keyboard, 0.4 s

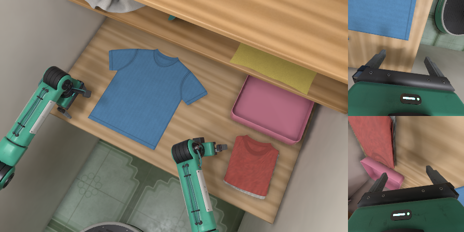R 112 1160 313, 48 83 27, -87 49 2, 110. L -424 1140 501, 0 100 -1, -45 -1 -89, 110. Base. Camera 1265, -2 93 36, 100 2 0

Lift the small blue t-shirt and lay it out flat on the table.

R> a17 r4 s21 k3 e10 j11
